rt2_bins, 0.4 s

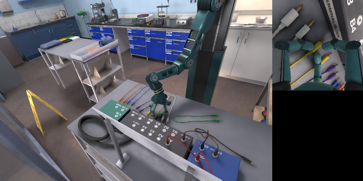R 540 -104 829, 53 1 -85, 47 -83 28, 24, tips 0 -20 136, 18 10 136, -17 10 136. Base. Camera 1043 224 1503, -59 -54 -60, -59 79 -12

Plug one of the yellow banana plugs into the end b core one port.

0 128 131 125 131 128 128 214 128 128 128 128 128 128 128 128 128 128 128 128
